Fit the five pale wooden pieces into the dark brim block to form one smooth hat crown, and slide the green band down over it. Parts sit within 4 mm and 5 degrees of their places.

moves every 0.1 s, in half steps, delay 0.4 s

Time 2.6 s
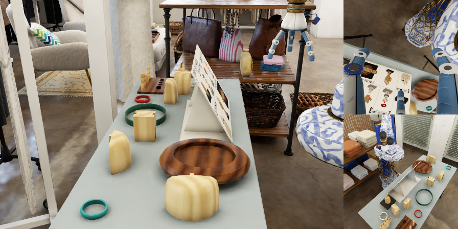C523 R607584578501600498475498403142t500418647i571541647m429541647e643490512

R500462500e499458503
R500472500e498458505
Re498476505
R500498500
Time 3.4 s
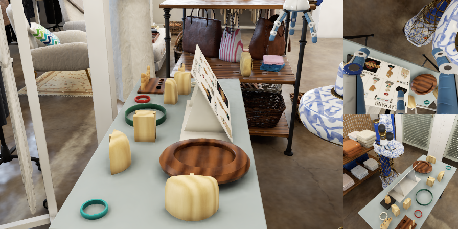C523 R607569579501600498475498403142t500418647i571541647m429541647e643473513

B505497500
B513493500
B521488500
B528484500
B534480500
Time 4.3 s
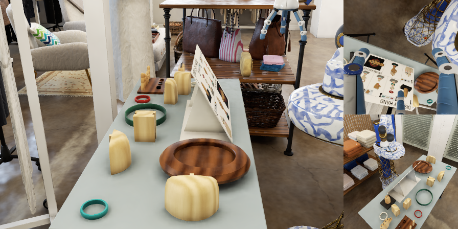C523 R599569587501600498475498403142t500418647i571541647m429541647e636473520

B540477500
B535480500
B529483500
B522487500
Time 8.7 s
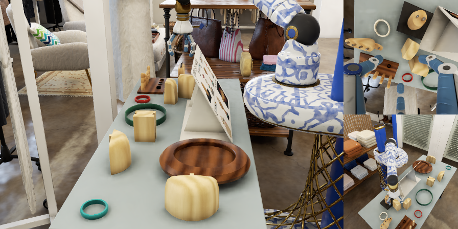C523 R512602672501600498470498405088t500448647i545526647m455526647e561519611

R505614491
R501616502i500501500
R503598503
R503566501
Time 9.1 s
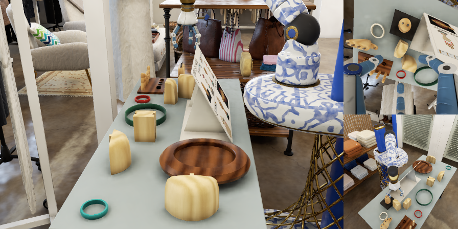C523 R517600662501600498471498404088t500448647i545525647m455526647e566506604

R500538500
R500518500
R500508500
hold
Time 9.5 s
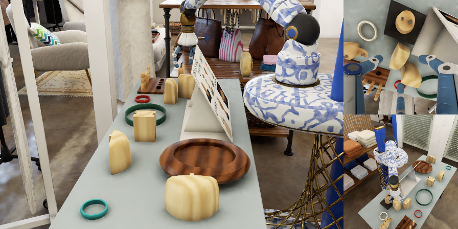C523 R518619663502600497471497404088t500448647i545526647m455526647e563514609

hold
hold
R491520495501514502500t500498500i502501500m498501500
R484542492501524502500
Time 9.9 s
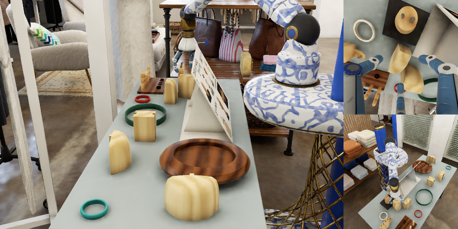C523 R517623663501600497471498404088t500448647i545526647m455526647e562516610

R485560495500518500500m499501500e473538502
R494568502500508500500
R499562503
R501548502t500503500i497499500m502499500
R502526499503494501500i495497500m505497500
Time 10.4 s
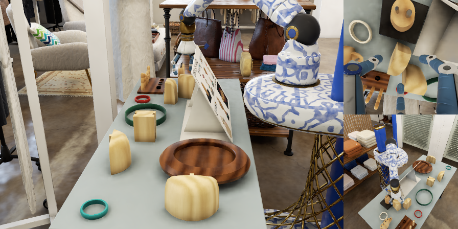C523 R516628662500600497462498407091t500447647i546527647m454526647e560519610

R502510495502488499500t500502500i498499500m502499500
R500500496500486500500i499499500
R500498494500488500500t500506500i494496500m506496500
R500498496500492500500t500502500i498499500m502499500
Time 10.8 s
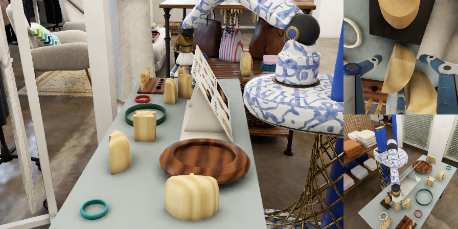C523 R515641662500600497459497409091t500447647i546527647m454527647e556528612

Rt500503500i496498500m504498500
Ri501500500m500501500
Rt500503500i498499500m503499500
R500500500t500505500i496497500m504498500
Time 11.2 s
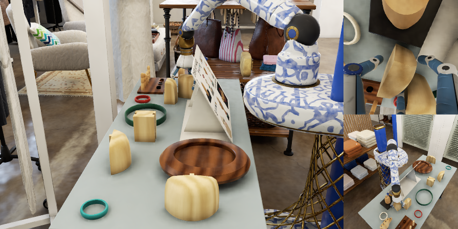C523 R515642661501600498468498405083t500450647i542524647m457525647e557527613

Rt500505500
Rt500505500i496498500m504497500
Rt500505500i495498500m504497500
Rt500506500i495498500m500499500
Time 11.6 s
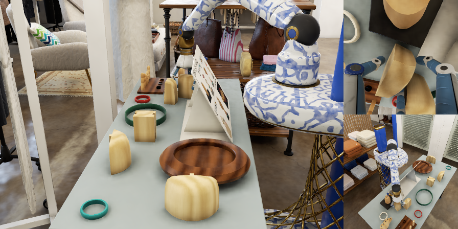C523 R515642661501600498469498405076t500454647i540523647m461523647e557527613

Rt500506500i496497500m499500500
Rt500503499i497498499m504497499
Rt500508497i491494497m512493497
Rt500513496i485490495m518489495
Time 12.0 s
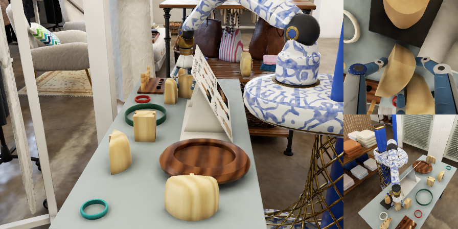C523 R515642661501600498469498405065t500460647i535520647m464521647e557527613

Rt500515496i486489495m516489495
Ri490490497m511489497
Ri494490497m507488497
Ri495489498
Rm506487497
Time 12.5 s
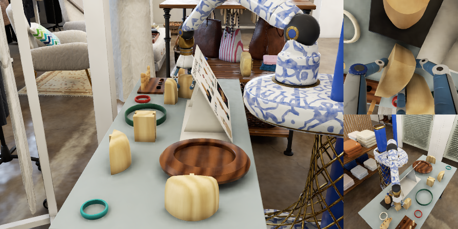C523 R515642661501600498469498405057t500461646i529519645m470520646e557527613

hold
Rt500515496i496488497m506487497
hold
Ri497488498m505487497
R501496502
R500476506
R501452513i498489498m504487497
R498422522
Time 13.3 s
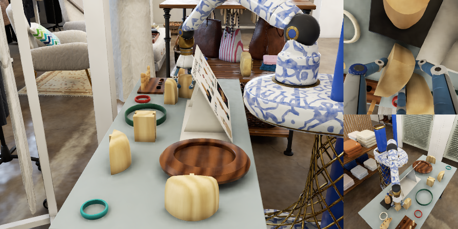C523 R515642661501600497469498405054t500460647i526518645m472519645e557527613

R492398529m503487497
R480382525
R465382514i499488498
R440406481500498500500
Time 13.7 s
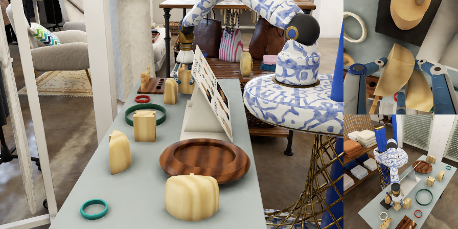C523 R515635663501600498469498405054t500460647i526517645m472518645e558525612

R421440446
R426472414500496500500
R441490394
R457496386500496500500
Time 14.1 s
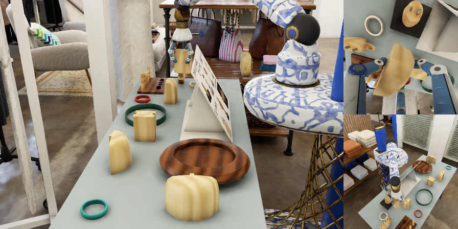C523 R509611667501600498469498405054t500459647i527516645m472517645e560518610

R465500383
R468502381e486462439
R470502380498496501500e486466439
R473498377
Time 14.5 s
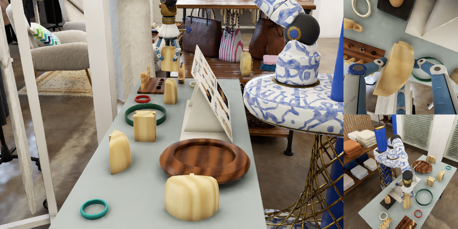C523 R495605647501600498471498404054t500459647i527516646m472517645e554513600

R477496375499496498500
R480496378499496498500
R480498378500496500500
R482502378500496500500
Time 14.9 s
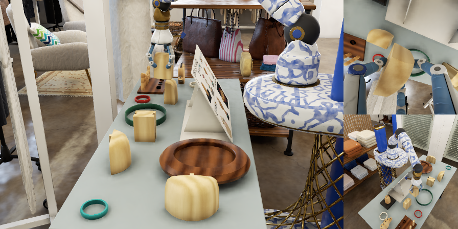C523 R488606621500600498474498404054t500459647i527516646m472517645e551504587

R483502375498496501500
R482502373497496499500
R485502374499496498500
R490504370500496500500
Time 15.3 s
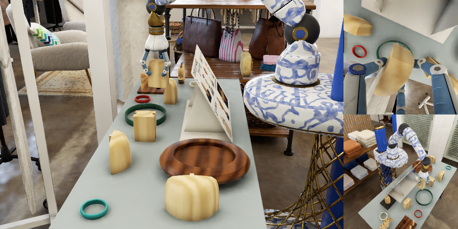C523 R483606594500600499476499403055t500459647i527516646m472517645e550498574

R498504373498496501500
R510502377498496501500
R517498378500494500500m502488498
R524500384
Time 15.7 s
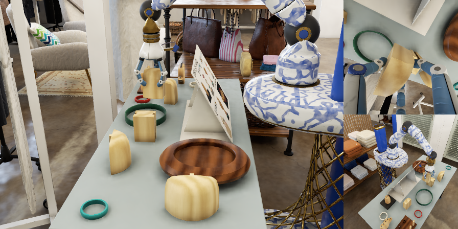C523 R480607565501600498479499402055t500459647i527516646m472517645e548497562

R529504386499496498500
R536506388499494498500
R542504387e516494444
R557506390498498501500
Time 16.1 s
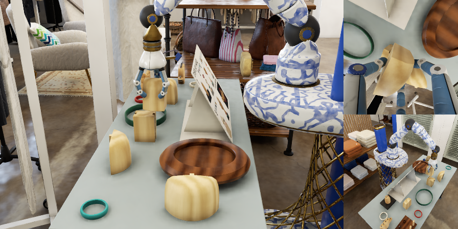C523 R483608538501600498483499402055t500459647i527516646m472517645e548495550

R569508400498498501500
R579508409
R586508410
R586518410
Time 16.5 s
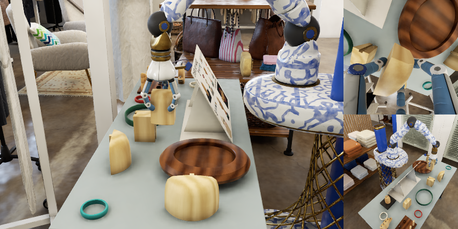C523 R491609513501600498485499401055t500459647i527516646m472517646e551494538

R581532417
R561552443
R539562469
R517548489
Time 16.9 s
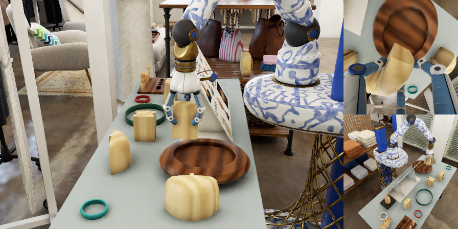C523 R512613490500600498486498401055t500459647i527516646m472517646e559491526

R504528498
R499510503
R496502502
hold
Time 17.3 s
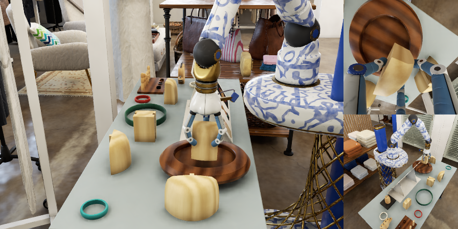C523 R521623482501600498486498401055t500459647i527516646m472517646e559495519

R500498500
hold
hold
hold
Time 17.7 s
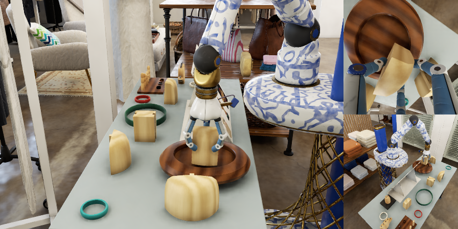C523 R521626482501600498486498401055t500459647i527516646m472517646e557497517

hold
hold
R499498503
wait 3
R500496500501500497500
R498498501500500496500
R496506502
R500514500
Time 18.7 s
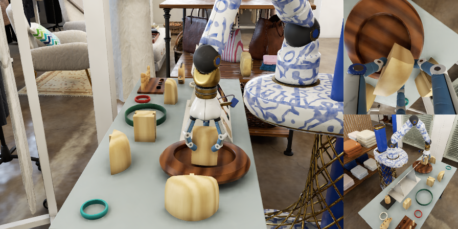C523 R520626482501600498486498401055t500459647i527516646m472517646e557497517

R502516499
R500512500
R498508501
R501506502
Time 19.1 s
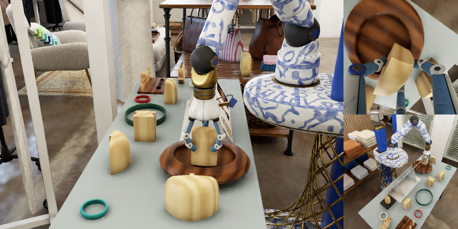C523 R520627482503600498486498401055t500459647i527516646m472517646e556498518

hold
hold
hold
Rt500509498i499496499m502495499
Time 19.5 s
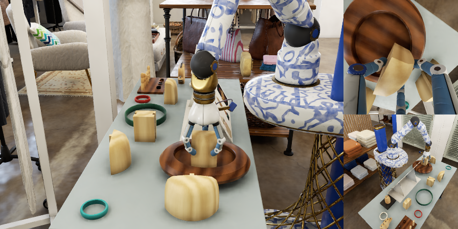C523 R520630482503600498486498401055t500459647i527516646m471517646e554500517

Rt500501500i499500500m501500500
R501496502t500499500i501500500m499500500
Rt500499500i502500500m498500500
Rt500498500i503501500m497500500
Rt500497500i503501500m497501500
R500500500t500492499i512506500m489506500
Rt500493500i512506501m489506501
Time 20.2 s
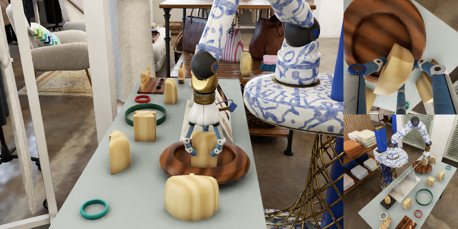C523 R520630482503600498486498401057t500457647i527517646m471518646e554500517

Rt500497500
Rt500501500i505503500
R500492500
R501470502499498503500
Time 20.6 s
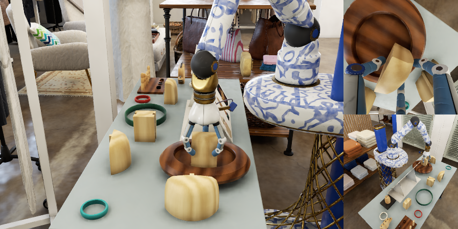C523 R520630482503600498486498401066t500453647i532519646m467520646e554500517

R498446494500498504500t500497500i504502500m496502500
R493428473501498502500t500495500i505503500m495503500
R486428445500496500500i504502500
R475454413500494500500
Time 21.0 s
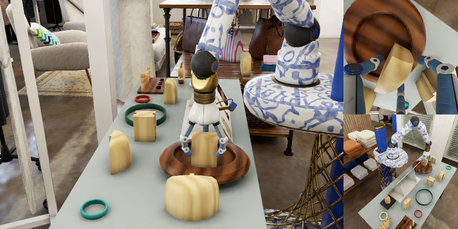C523 R520629482503600498486498401082t500451647i542524646m458524647e555499517

R466486391500492500500e485546443
R465510383500492500500
R470526389500492500500
R477538408498494501500
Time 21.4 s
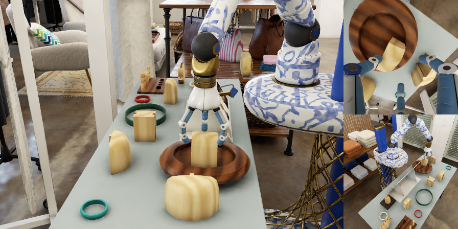C523 R519615476501600497488498401091t500446647i546527646m454527647e560494519

R482542430498494501500
R489534463
R495524489
R500514500
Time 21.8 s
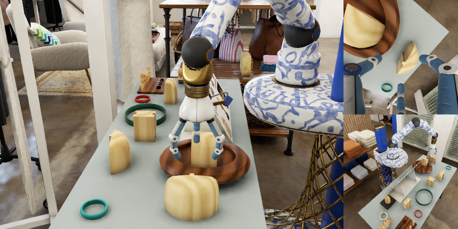C523 R512616452502600499494499400092t500446647i546527646m454527647e556507506

hold
hold
R498500501
hold
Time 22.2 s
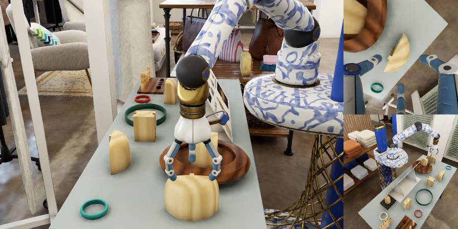C523 R509623443502600498497498400092t500446647i546527646m454527647e553517499

hold
R499522503t500504500i496498500m503498500
R500546504501502502500t500505500i495497500m504497500
R500564504t500505500
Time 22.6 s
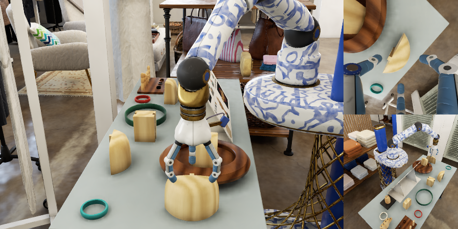C523 R509624443502600498497498400092t500446647i546527646m454527647e553517499

R502572504t500505500i496497500m504497500
R501558502498500501500t500505500i496497500m504498500
R500536500t500505500i496498500m504498500
R501516502t500505500i496498500m504498500
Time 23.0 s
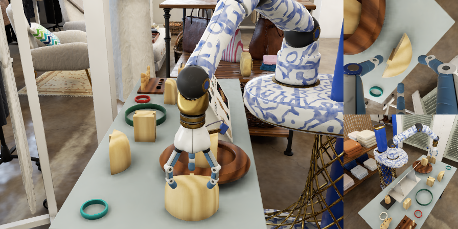C523 R509633444501600499496499400083t500450647i542524646m457525647e551522497

R501506502t500505500i496498500m504497500
Rt500505500i500500501m505497500
Rt500505500i501500500m500500499
Rt500503499i495497499m504497499
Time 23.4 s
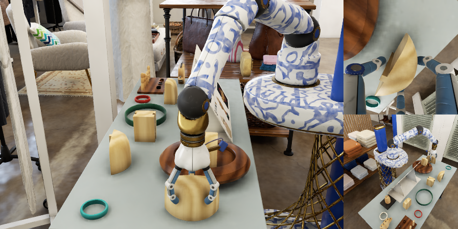C523 R509641444501600498496498400074t500456647i539522646m460523647e549527496

Rt500508498i486492497m512492497
Rt500514496i480488494m520488494
Rt500516496i480487494m521487494
Ri484487495m518488495
Rt500517495i486487495m515487495
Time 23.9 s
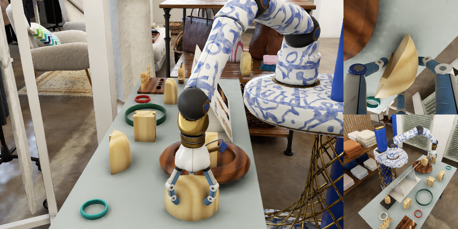C523 R509642444501600498496498400069t500460647i537522646m462523647e549527496

R500494500t500516496
R500474500i486486496m514486496
R502448499499498498500
R502418499
R497392499i487486495m514486495
R497380503502502499500
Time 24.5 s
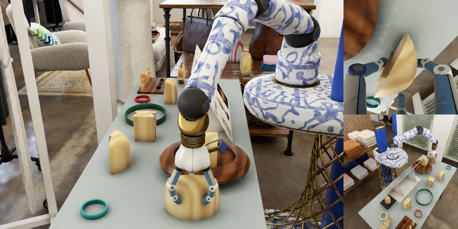C523 R509642444501600498496498400064t500460647i532522646m467522646e549527496

R497376514502510499500
R493390540500532500500i488486495m512486495
R489408567500558500500
R483438591502576499500
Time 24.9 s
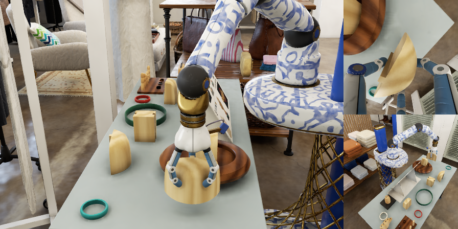C523 R509625444501600497497497400064t500459647i532521646m467521646e552518499

R480466603501588497500t500518495i488486495m512485495
R479484612501592497500e522460537
R478490615502592499500i489486495m511486496
R481494616502592499500
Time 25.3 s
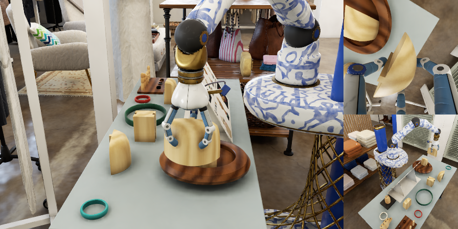C523 R507602452500600497473497404064t500458647i533520646m467520646e558503508

R478502615502590499500
R478522604502584499500i490486496m510486496
R478544589502576499500
R491570556502546499500
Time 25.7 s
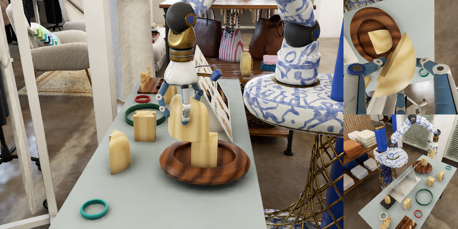C523 R503597476499600497419497442064t500457647i532519646m467519646e562494517

R504586524500518500500
R519580503i491486496m510486496
R526564496
R524542496
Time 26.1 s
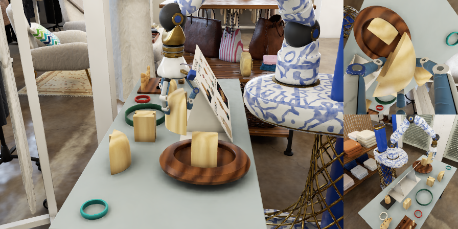C523 R498603499498600498400498502064t500457647i532519646m466519646e561492522

R514522498i492486496m509486496
R506510500500500500500
R504504500
hold
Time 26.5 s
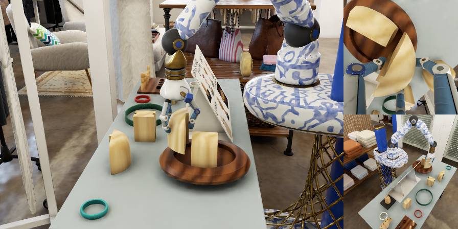C523 R501620502498600498401498511064t500456647i533518646m466519646e556497519

hold
hold
R505502496502500499500
R510508494502502499500
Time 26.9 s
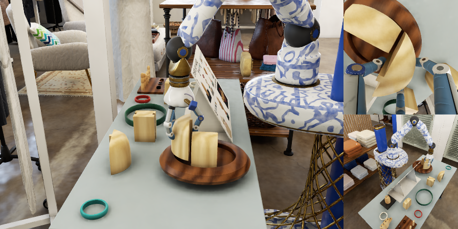C523 R503624502498600499401498511064t500456647i533518646m466518646e555499518

R511508495
R508506499
R504508500
R501512502
